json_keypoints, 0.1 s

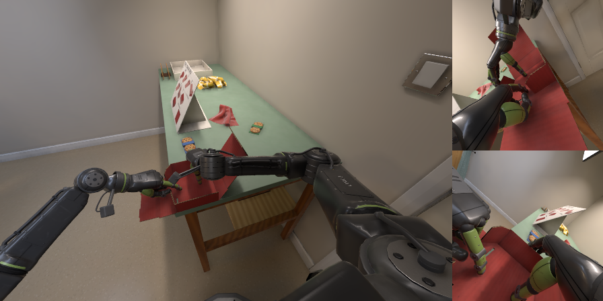R 543 -94 898, 29 3 -96, 95 8 29, 96, tips 15 -8 124, 21 105 124, 4 101 125, -12 101 122, -28 101 104. L 506 40 855, 6 -23 -97, -10 97 -24, 0, tips 32 -78 94, 29 -110 121, 5 -40 64, -9 -37 58, -22 -37 55. Base. Camera 99 -34 1371, 69 -30 -66, -40 -92 0
{"right": {"points": [508.6, -96.9, 1012.6, 487.9, -98.4, 880.9, 598.5, -88.9, 914.5], "thumb": [15.3, -7.9, 124.3], "index": [21.2, 105.3, 124.2], "middle": [3.8, 101.1, 125.4], "ring": [-12.4, 101.5, 121.8], "little": [-28.0, 101.0, 104.2]}, "left": {"points": [499.1, 68.2, 971.9, 505.2, 50.1, 853.0, 507.2, 30.8, 857.7], "thumb": [32.3, -77.9, 94.1], "index": [28.9, -109.9, 121.3], "middle": [5.3, -40.3, 63.8], "ring": [-9.5, -37.3, 58.4], "little": [-21.9, -37.1, 55.0]}, "base": [0.0, 0.0, 0.000]}

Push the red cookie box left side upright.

{"right": {"points": [503.1, -96.6, 1007.5, 488.5, -98.0, 878.4, 583.9, -89.6, 905.9], "thumb": [15.2, -7.9, 124.7], "index": [21.3, 98.8, 126.2], "middle": [3.7, 100.8, 125.4], "ring": [-12.4, 101.3, 121.8], "little": [-28.0, 101.0, 104.4]}, "left": {"points": [498.3, 67.1, 965.8, 504.0, 52.0, 846.4, 505.8, 32.5, 850.7], "thumb": [32.2, -77.9, 94.0], "index": [28.6, -98.5, 125.3], "middle": [5.3, -40.4, 63.7], "ring": [-9.4, -36.9, 59.1], "little": [-21.4, -37.2, 55.8]}}
